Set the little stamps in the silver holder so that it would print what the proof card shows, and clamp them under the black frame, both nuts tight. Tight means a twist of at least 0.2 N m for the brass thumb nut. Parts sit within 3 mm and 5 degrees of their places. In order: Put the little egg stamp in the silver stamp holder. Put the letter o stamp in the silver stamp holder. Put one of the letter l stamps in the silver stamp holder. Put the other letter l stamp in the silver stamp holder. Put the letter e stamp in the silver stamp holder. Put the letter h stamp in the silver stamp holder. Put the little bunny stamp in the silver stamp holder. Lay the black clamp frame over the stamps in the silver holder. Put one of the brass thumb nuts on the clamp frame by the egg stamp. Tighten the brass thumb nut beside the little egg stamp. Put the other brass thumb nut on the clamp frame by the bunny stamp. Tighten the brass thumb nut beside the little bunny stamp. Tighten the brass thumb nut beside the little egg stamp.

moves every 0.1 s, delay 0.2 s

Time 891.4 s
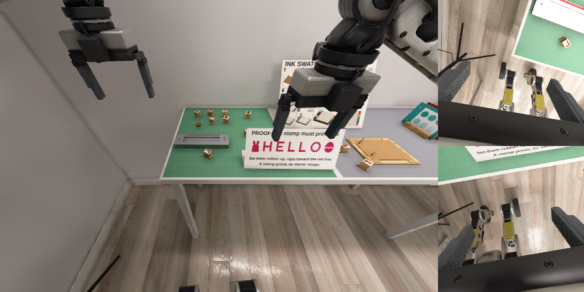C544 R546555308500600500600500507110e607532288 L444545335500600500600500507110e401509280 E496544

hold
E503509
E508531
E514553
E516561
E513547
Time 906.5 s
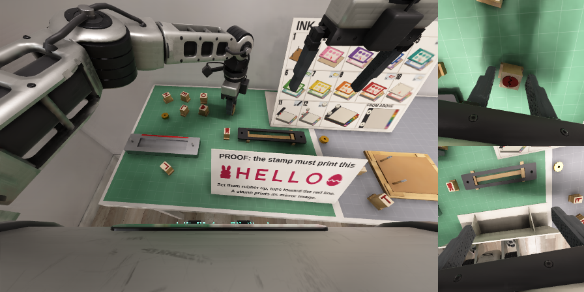C559 R551544310500600500600500501110e611521286 L512599351500600500534500594044e456527308 E500559

hold
L500500500500500500495
hold
hold
L500500500500500500495
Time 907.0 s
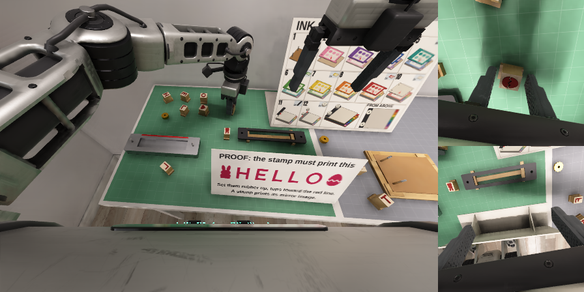C559 R551544310500600500600500501110e611521286 L512599351500600500534500594039e456527308 E500559

hold
L500500500500500500495
hold
L500500500500500500495
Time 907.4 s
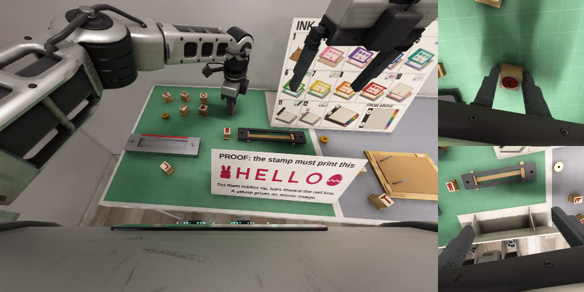C559 R551544310500600500600500501110e611521286 L512599351500600500534500594029e456527308 E500559

hold
L500500500500500500495
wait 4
L500498500
L500495500
L499490499
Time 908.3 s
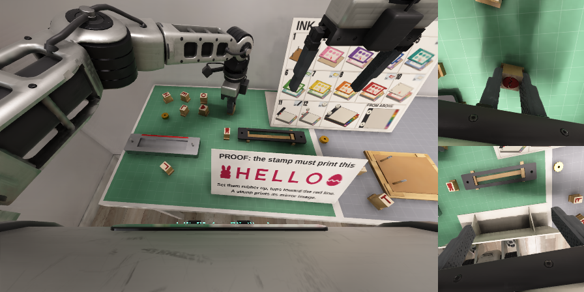C559 R551544310500600500600500501110e611521286 L512599351500600500534500594025e456527308 E500559

L498486498500499500500
L493482496500498500500
L488482493500498500500
L481482489500497500500
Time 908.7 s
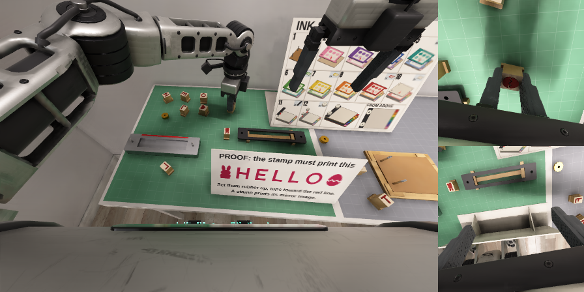C559 R551544310500600500600500501110e611521286 L511594351500600500533500594025e453524309 E500559

L476484485500496500500e469481500
L472485484499496500500
L471487484499496501500
L471492484499496501500
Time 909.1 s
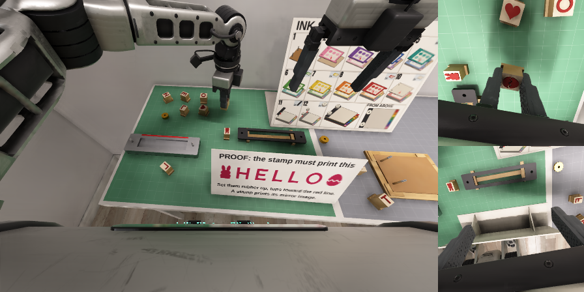C559 R551544310500600500600500501110e611522286 L502587345500600501529499596025e440516308 E500559

L471497483500496500500
L470500482500497500500
L470501482499497500500
L470501482499496500500
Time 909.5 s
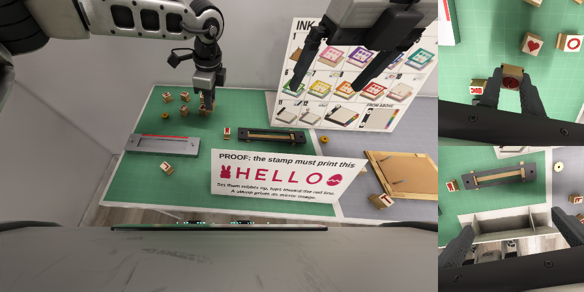C559 R551544310500600500600500501110e611521286 L490584338500600501523499597025e425512305 E500559

L470500481499496500500
L470500480500497501500
L470500481500497501500
L470500482500496500500
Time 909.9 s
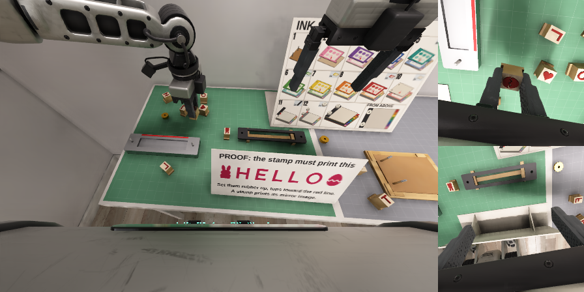C559 R551544310500600500600500501110e611521286 L477584330500600500518500598025e411511299 E500559

L470501482499496500500
L471500481499496500500e473498480
L472500482500497500500e475497479
L471502483500497500500
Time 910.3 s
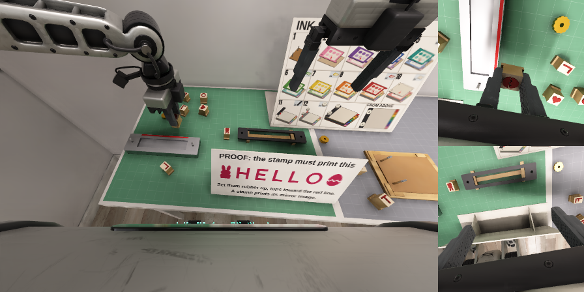C559 R551544310500600500600500501110e611521286 L464584322500600500513500599025e399511291 E500559

L471505485500497501500
L474506487499497501500
L478507489499498500500
L485506493500498500500
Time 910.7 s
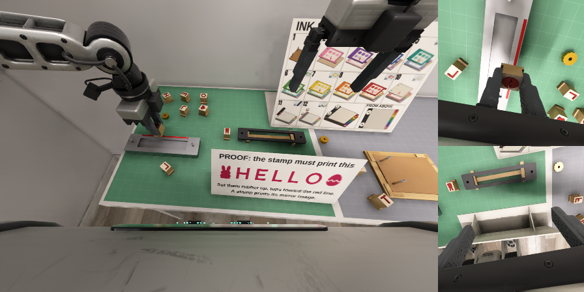C559 R551545310500600500600500501110e611522286 L452586315500600501508500600025e389513281 E500559

L491503496
L496501499
hold
hold
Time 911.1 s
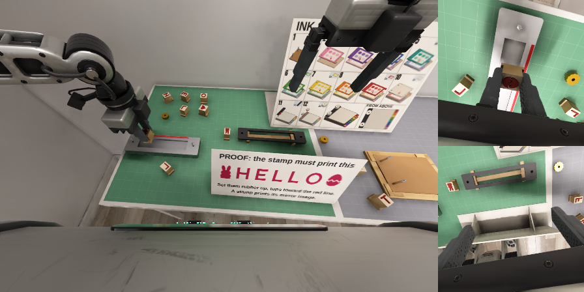C559 R551545310500600500600500501110e611522286 L446588312500600500506500600025e385514277 E500559

L498501500
L496502500
L492504500
L490505500
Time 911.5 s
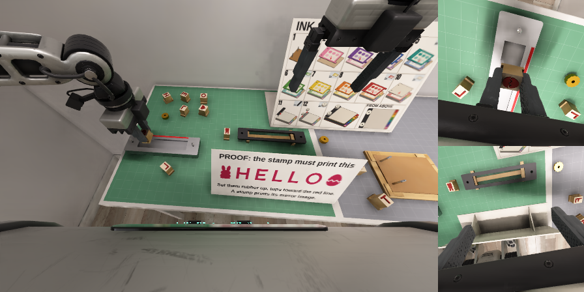C559 R551545310500600500600500501110e611522286 L445588312500600500506500600025e385514277 E500559

L488507501
L488508501500501500500
L492508500
L496506500
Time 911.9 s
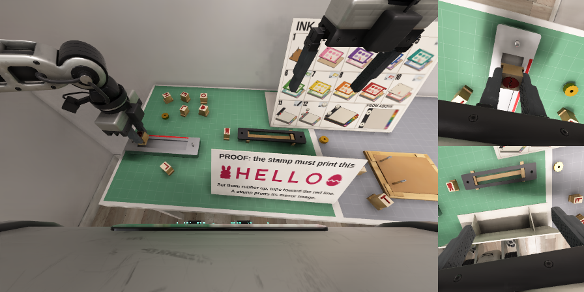C559 R551545310500600500600500501110e611522286 L440591312500600500507500600025e382516273 E500559

L498504500
hold
L500501499
hold
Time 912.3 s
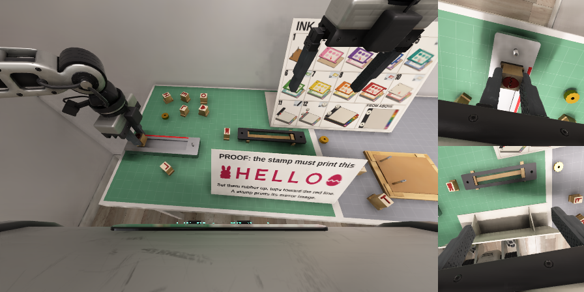C559 R551545310500600500600500501110e611522286 L439593312500600500507500600025e382517273 E500559

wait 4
L500501501
hold
L500502500
L501502500
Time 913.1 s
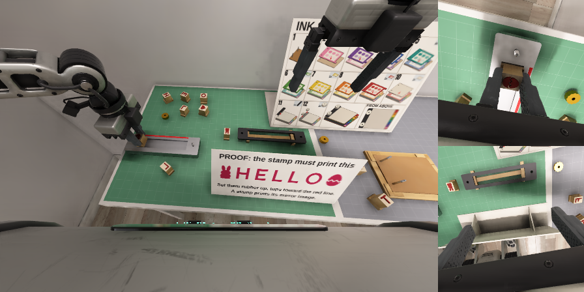C559 R551545310500600500600500501110e611522286 L439593312500600500507500600025e382517273 E500559

L501502500
L500502500
L500503500
L500503500500499499500
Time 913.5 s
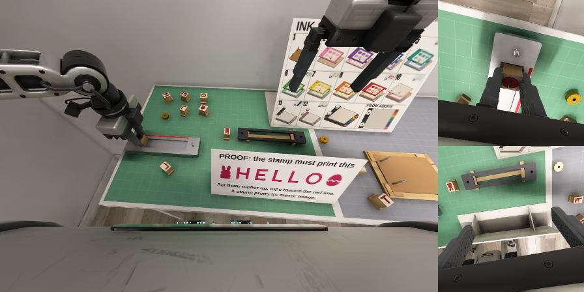C559 R551545310500600500600500501110e611522286 L439594312499600500507500600025e382518273 E500559

L500502500
L500501500500500500500
hold
hold
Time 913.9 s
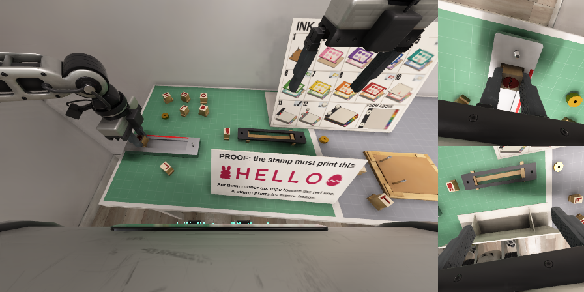C559 R551545310500600500600500501110e611522286 L439595312500600500506500600025e382518273 E500559

hold
hold
L500500500
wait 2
L499500500
hold
L499500500
L499500500
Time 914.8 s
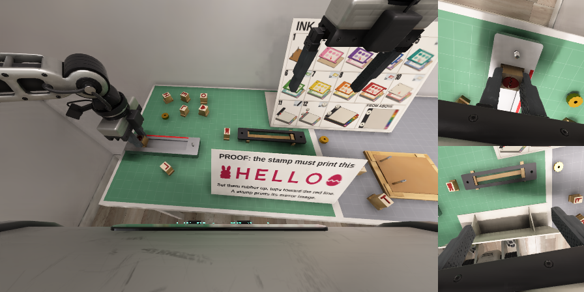C559 R551545310500600500600500501110e611522286 L439595312500600500506500600025e382518273 E500559

hold
L499501500
hold
L499500500
L500500500
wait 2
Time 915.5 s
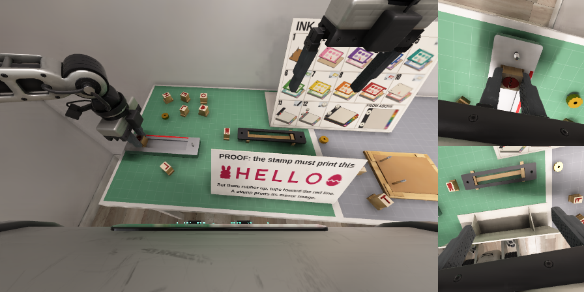C559 R551545310500600500600500501110e611522286 L439595312500600500506500600025e382518273 E500559

hold
hold
hold
L500500500500500500515
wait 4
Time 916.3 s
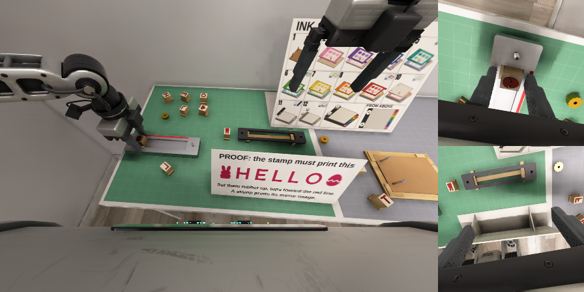C559 R551545310500600500600500501110e611522286 L439595312500600500506500600040e382518273 E500559

hold
L500498500
L500496500
L500492501
L501488501500500500503
L503485502
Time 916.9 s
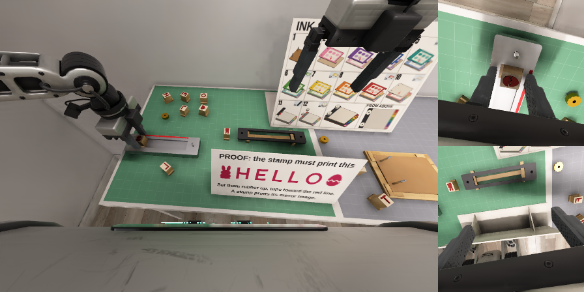C559 R551545310500600500600500501110e611522286 L439593312500600500506500600040e382518272 E500559

L505483506500500500503
L512484514
L518488521
L522494525500499500500
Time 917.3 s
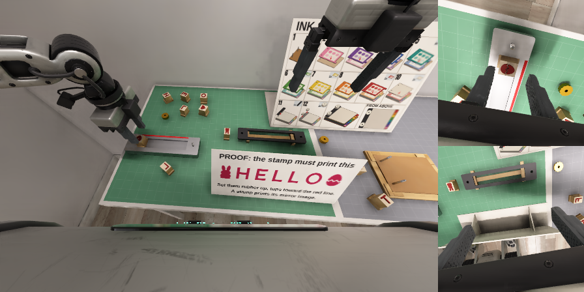C559 R551545310500600500600500501110e611522286 L441587315500600500506500600046e383515275 E500559

L523499525
L524501526500499500500
L524501526e525496524
L523501526
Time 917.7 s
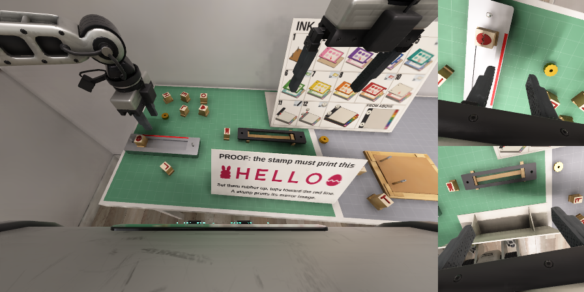C559 R551545310500600500600500501110e611522286 L451585326500600500505500600046e393514286 E500559

L523501526
L523502527
L523501528501499500500
L523501527
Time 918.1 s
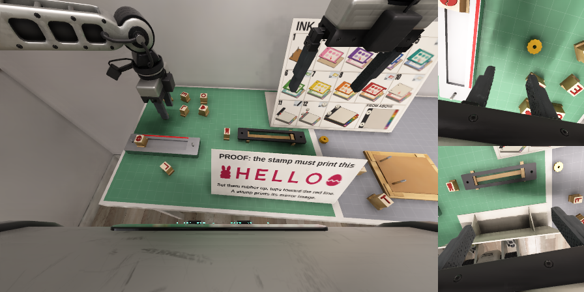C559 R551545310500600500600500501110e611522286 L461586338500600500505500600046e405514296 E500559

L523500527
L523501527500499500500
L524502526
L523501526
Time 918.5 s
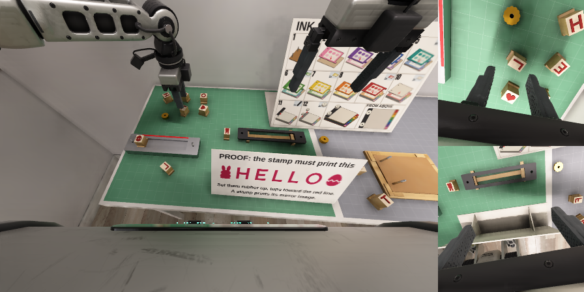C559 R551545310500600500600500501110e611522286 L471586349500600499503501600046e418516303 E500559

L522500526
L520503525501499499500
L517506522
L512509515
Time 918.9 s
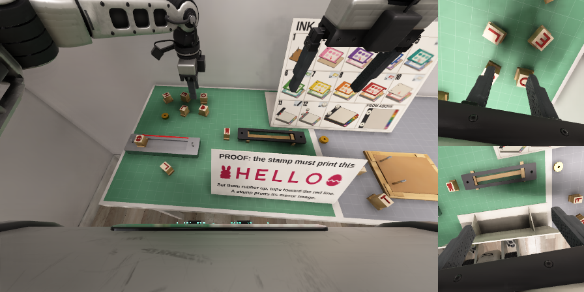C559 R551545310500600500600500501110e611522286 L480587360500600499503501600046e433519308 E500559

L507510509
L504508506
L502505504
L501503501
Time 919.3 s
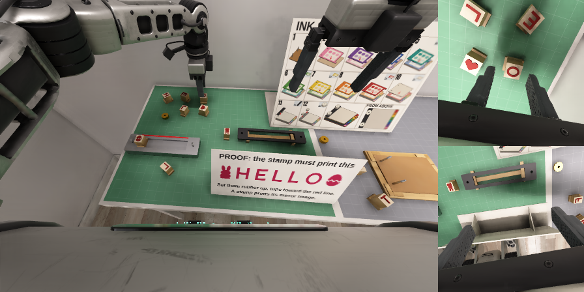C559 R551545310500600500600500501110e611522286 L484590365500600500502500600046e441523309 E500559

hold
hold
hold
hold
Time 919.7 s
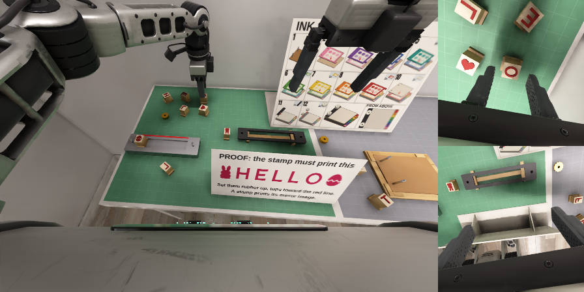C559 R551545310500600500600500501110e611522286 L484591366500600500502500600046e441524309 E500559

L500501500
L500502500
L500504500
L501505500
L501506500500500501497
L500506500
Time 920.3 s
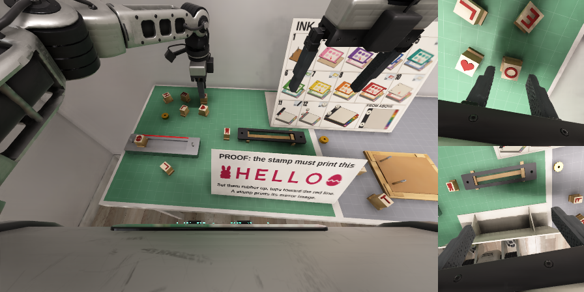C559 R551545310500600500600500501110e611522286 L484592366500600500502500600046e441524309 E500559

L500506500
L500506500
L501506500
L500505501
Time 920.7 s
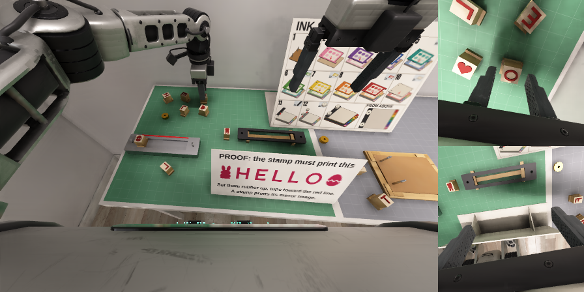C559 R551545310500600500600500501110e611522286 L484595366499600500502500600043e442526309 E500559

L500505501
L500506500
L500506500500501500500
L500505500
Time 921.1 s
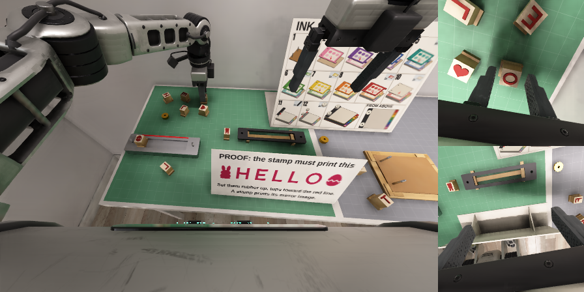C559 R551545310500600500600500501110e611522286 L484597366499600500502500600043e443527309 E500559

L501503500
hold
hold
L500500500500500500495
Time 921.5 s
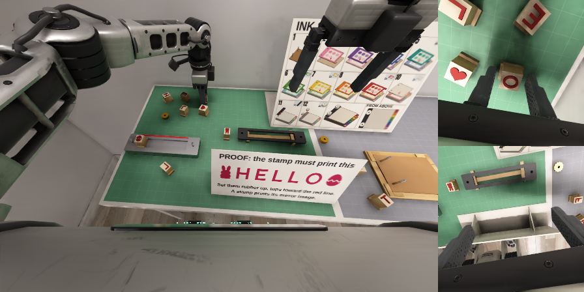C559 R551545310500600500600500501110e611522286 L485599366499600500503500600043e444528309 E500559

hold
hold
L500500500500500500495
hold
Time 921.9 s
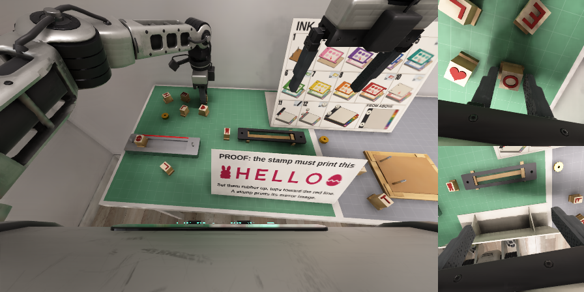C559 R551545310500600500600500501110e611522286 L485599366499600500503500600038e444528309 E500559

L500500500500500500495
hold
L500500500500500500495
hold
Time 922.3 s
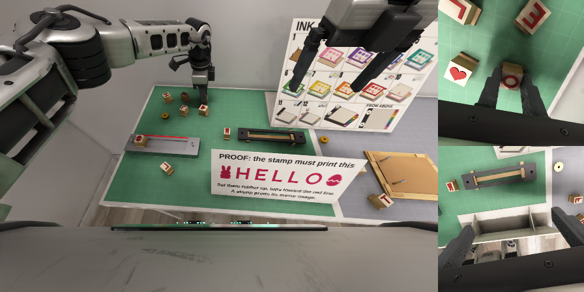C559 R551545310500600500600500501110e611522286 L485599366499600500503500600028e444528309 E500559

L499500500500500500495
hold
L500500501
hold
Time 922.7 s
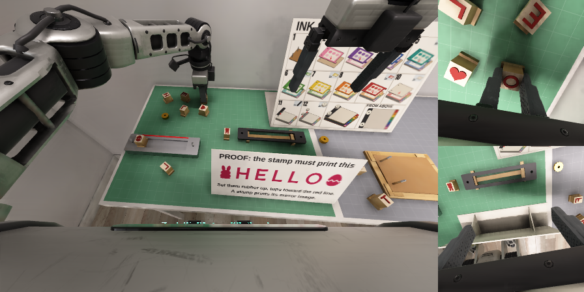C559 R551545310500600500600500501110e611522286 L485599366499600500503500600025e443528309 E500559

hold
hold
L500498500
L499495500
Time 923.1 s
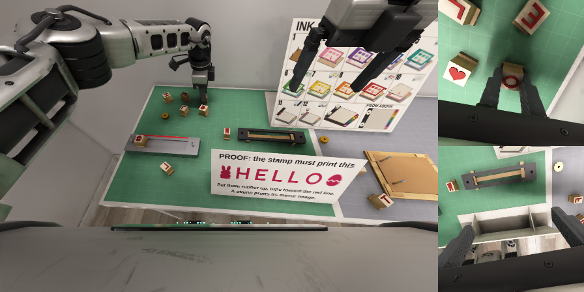C559 R551545310500600500600500501110e611522286 L485599366499600500503500600025e444528309 E500559

L499489500
L500484500
L499480498
L497477494
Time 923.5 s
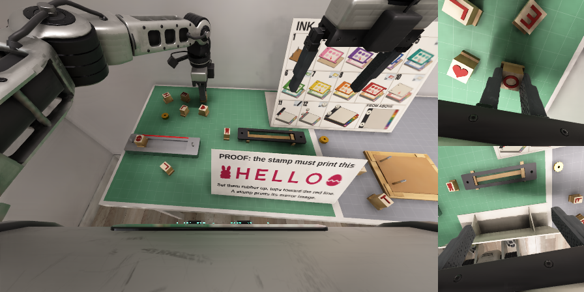C559 R551545310500600500600500501110e611522286 L484595366499600500503500600025e443526309 E500559

L491478487500500499500
L486482479
L482489473e464483493
L481496470
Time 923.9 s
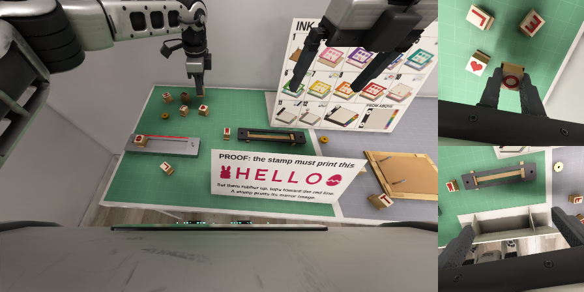C559 R551545310500600500600500501110e611522286 L481586361500600501503499600025e433519308 E500559

L480499470
L479500471499501500500
L478499471
L478500470
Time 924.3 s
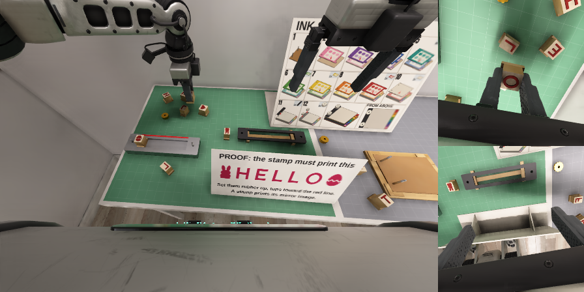C559 R551544310500600500600500501110e611521286 L473584348500600501504499600025e418514303 E500559

L479500469
L480499469500501501500
L479499470
L478499470
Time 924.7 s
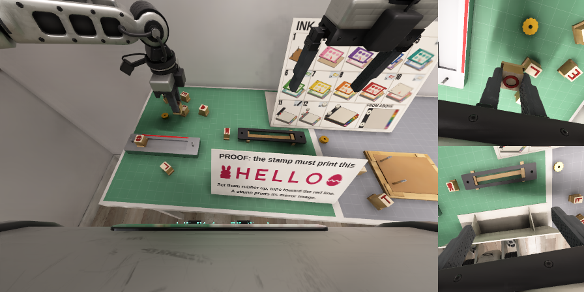C559 R551544310500600500600500501110e611522286 L464584335500600501505499600025e405513296 E500559

L478499469
L479498469e475497477
L480498470e476497476
L481501471499501500500e477501476
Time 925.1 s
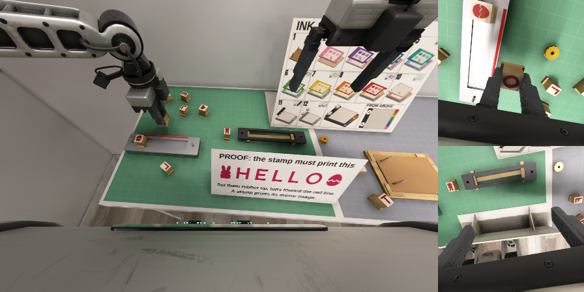C559 R551545310500600500600500501110e611522286 L455584321500600501505499600025e393512286 E500559

L484507477e484505482
L488514485e489507488
L492517493
L495516498
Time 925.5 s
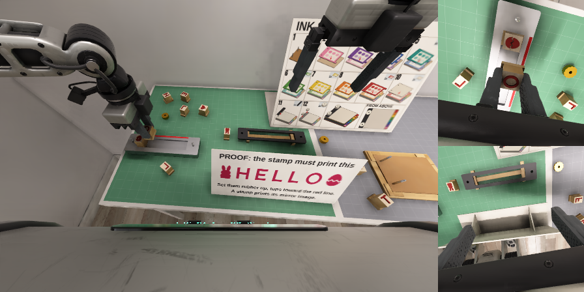C558 R551545310500600500600500501110e611522286 L448586312500600500506500600025e386514278 E500559

L497512501
L498508501
L499505501
L499503500
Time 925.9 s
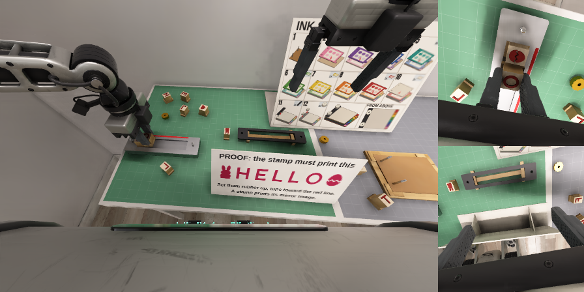C559 R551544310500600500600500501110e611521286 L446592311500600500506500600025e386516278 E500559

hold
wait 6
L500501500
L500502500
L500502500
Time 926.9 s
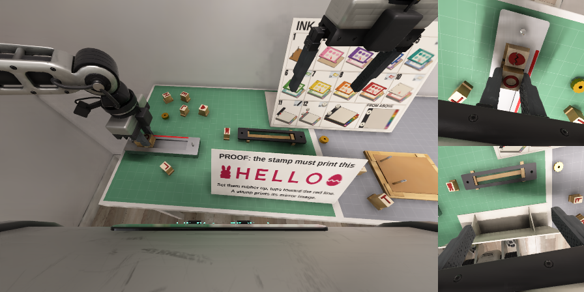C559 R551544310500600500600500501110e611521286 L446593311500600500506500600025e385516278 E500559

L500502500
L500503500
L500504500
L500503500
